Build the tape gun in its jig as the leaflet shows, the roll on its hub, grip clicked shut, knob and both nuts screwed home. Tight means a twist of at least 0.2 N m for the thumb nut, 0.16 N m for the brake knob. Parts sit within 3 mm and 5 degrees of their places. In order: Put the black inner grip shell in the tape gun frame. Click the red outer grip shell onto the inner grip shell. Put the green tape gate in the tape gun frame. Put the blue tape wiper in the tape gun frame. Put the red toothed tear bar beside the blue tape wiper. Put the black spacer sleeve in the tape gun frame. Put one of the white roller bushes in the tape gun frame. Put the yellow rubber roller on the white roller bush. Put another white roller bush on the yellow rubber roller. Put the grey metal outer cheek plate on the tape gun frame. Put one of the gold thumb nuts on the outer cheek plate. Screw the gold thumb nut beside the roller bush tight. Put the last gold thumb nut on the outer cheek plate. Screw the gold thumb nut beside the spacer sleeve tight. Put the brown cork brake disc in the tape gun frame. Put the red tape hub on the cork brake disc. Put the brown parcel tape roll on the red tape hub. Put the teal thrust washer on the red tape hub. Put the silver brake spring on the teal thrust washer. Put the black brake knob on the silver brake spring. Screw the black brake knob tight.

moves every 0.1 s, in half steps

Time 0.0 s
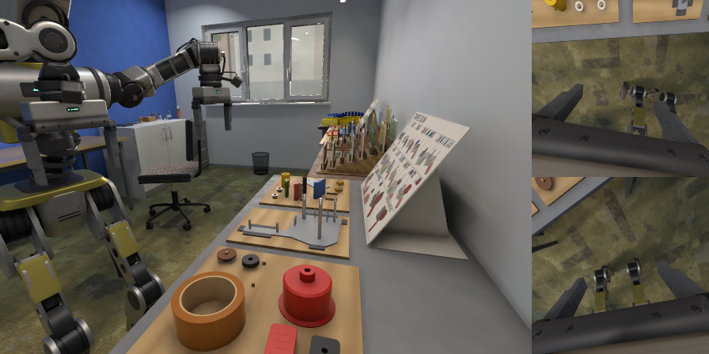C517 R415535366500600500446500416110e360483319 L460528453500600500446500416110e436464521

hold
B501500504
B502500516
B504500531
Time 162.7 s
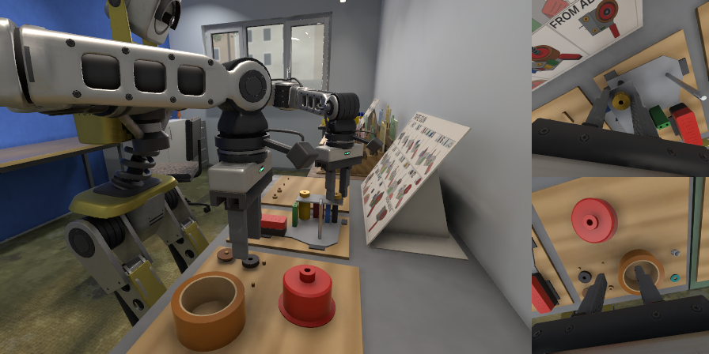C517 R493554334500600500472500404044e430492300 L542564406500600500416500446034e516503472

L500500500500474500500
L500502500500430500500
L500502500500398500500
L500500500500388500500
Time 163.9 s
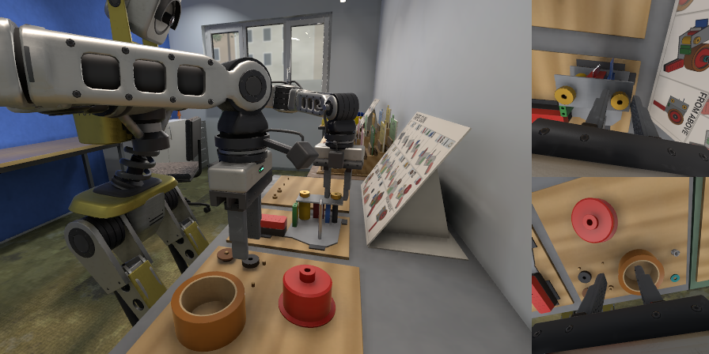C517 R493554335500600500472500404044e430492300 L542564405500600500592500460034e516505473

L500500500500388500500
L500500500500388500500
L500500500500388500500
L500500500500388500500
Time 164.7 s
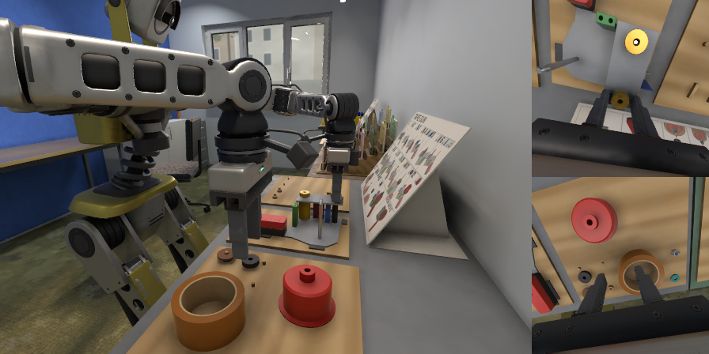C517 R493554335500600500472500404044e430492300 L542564405500600500517500599034e516507473

L500500500501388502500
L500500500501388502500
L499500498500388500500
L500500500500388500500
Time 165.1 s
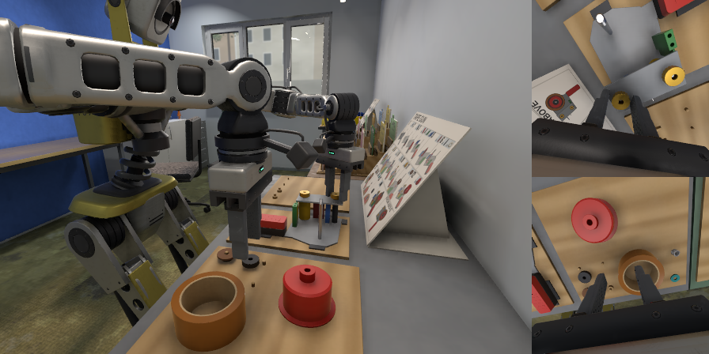C517 R493554334500600500472500404044e430492300 L542564405499600500437500577034e515509472

L500500500502386499500
L500500500502386499500
L499500498500408500500
L500500500500442500500
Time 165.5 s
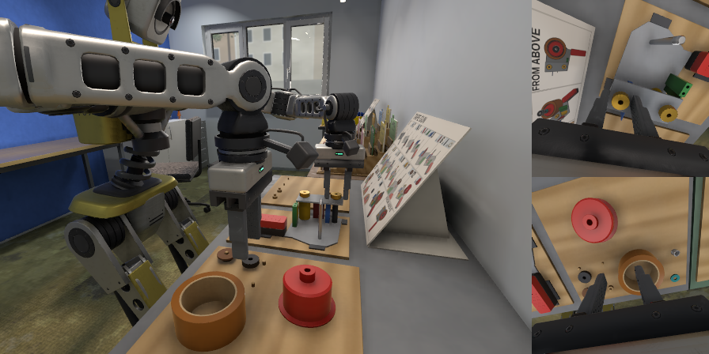C517 R493554335500600500472500404044e430492300 L542564405500600500401500514034e515511472

L500500500500470500466
hold
hold
hold
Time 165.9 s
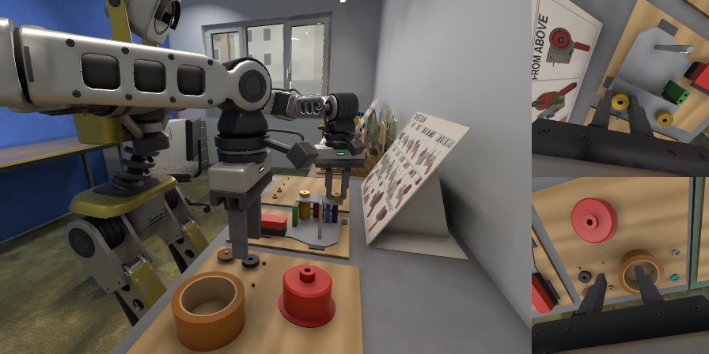C517 R493554335500600500472500404044e430492300 L542564405500600500400500506025e515511472

L501500502500526500500
L501500502500572500500
L501500502500604500500
L501500502500612500500
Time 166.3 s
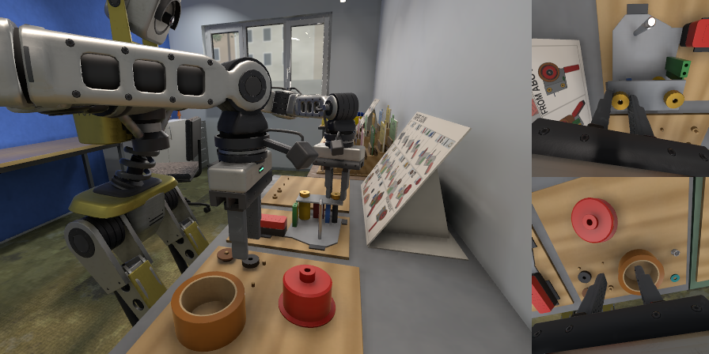C517 R493554334500600500472500404044e430492300 L542564405500600500419500559025e515510472

L503500500500614500500
L501500502500614500500
L501500502500614500500
L503500500500614500500
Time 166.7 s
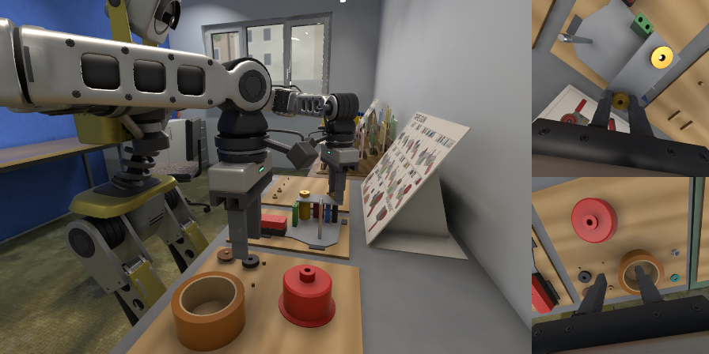C517 R493554334500600500472500404044e430492300 L542564405499600500493500600025e515508472

L503500500500614500500
L503500500500614500500
L503500500500614500500
L502500499499614498500
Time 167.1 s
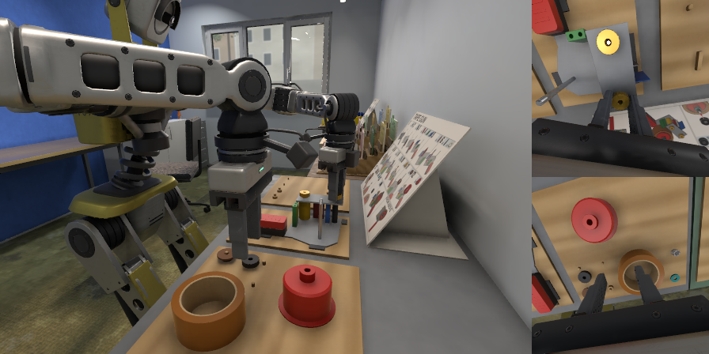C517 R493554335500600500472500404044e430492300 L542564406500600501571500570025e516507472

L502500499499614498500
L502500499500614500500
L502500499500614500500
L502500499500614500500
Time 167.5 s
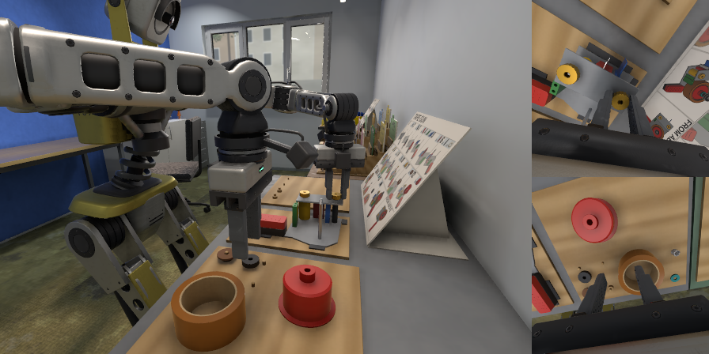C517 R493554335500600500472500404044e430492300 L542564406500600501600500491025e516505472

L502500499500614500500
L503500500498614501500
L503500500498614501500
L501500502500614500500
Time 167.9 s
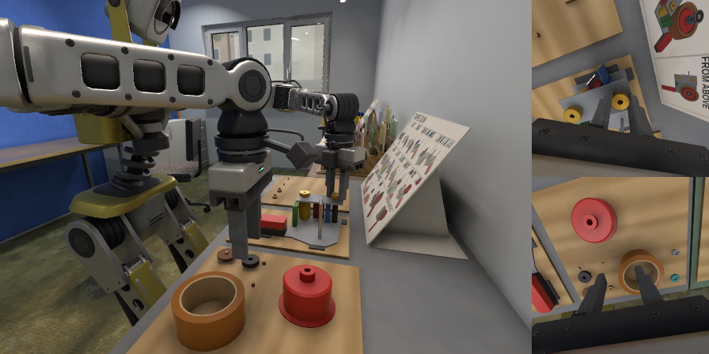C517 R493554334500600500472500404044e430492300 L542564406500600500558500418025e516504473

L501500502502614499500
L501500502500614500500
L501500502500614500500
L501500502500614500500
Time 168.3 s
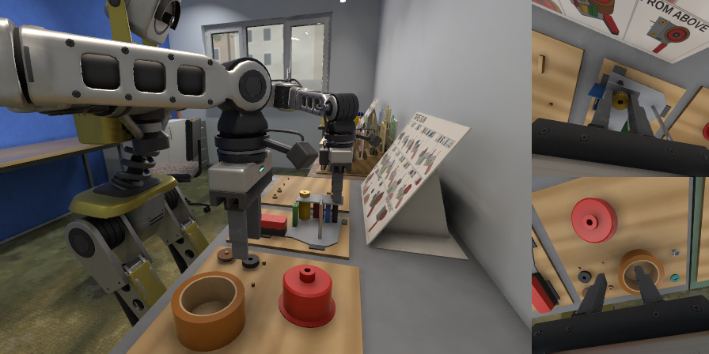C517 R493554334500600500472500404044e430492300 L542564406500600500475500403025e516504473

L500500500500614500500
L500500500500614500500
L500500500500590500500
L500500500500544500500
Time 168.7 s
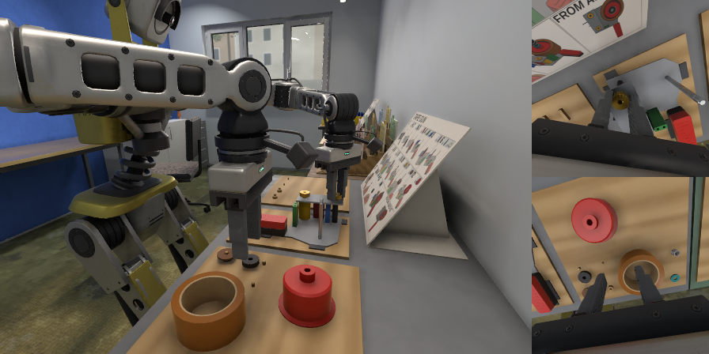C517 R493554334500600500472500404044e430492300 L542564406500600500417500444025e516503473

hold
hold
L500500500500500500515
L500500500500500500509
